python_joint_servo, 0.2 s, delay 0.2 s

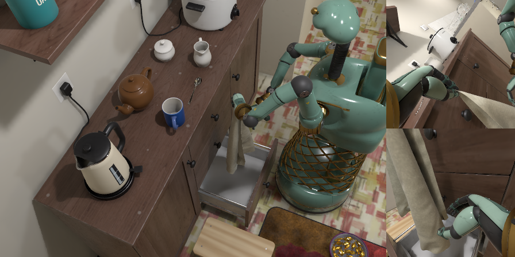R joints 60 22 66 89 -32 19 -16, 356 79 471, -20 74 -64, 97 26 0, 40, tips 13 13 105, 18 66 105, 3 66 105. L joints 170 4 -34 125 -102 65 45, 372 190 782, 34 -26 -90, -58 70 -42, 0, tips 12 -34 105, 19 -42 105, 4 -38 105. Torso joints 379. Camera 16 1059 2068, 30 -46 -84, -90 -42 -10
right.servo_j([1.052, 0.385, 1.144, 1.553, -0.551, 0.333, -0.272])
right.gripper.move(0.040)
right.move_thumb(0.013, 0.013, 0.105)
right.move_index(0.018, 0.066, 0.105)
right.move_middle(0.003, 0.066, 0.105)
left.servo_j([2.968, 0.076, -0.586, 2.177, -1.782, 1.127, 0.781])
left.gripper.move(0.000)
left.move_thumb(0.012, -0.034, 0.105)
left.move_index(0.019, -0.042, 0.105)
left.move_middle(0.004, -0.038, 0.105)
torso.move(0.379)

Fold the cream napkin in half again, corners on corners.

right.move_thumb(0.012, 0.012, 0.104)
right.move_index(0.018, 0.065, 0.105)
right.move_middle(0.004, 0.066, 0.105)
left.move_thumb(0.013, -0.046, 0.101)
left.move_index(0.017, -0.036, 0.103)
left.move_middle(0.004, -0.035, 0.103)
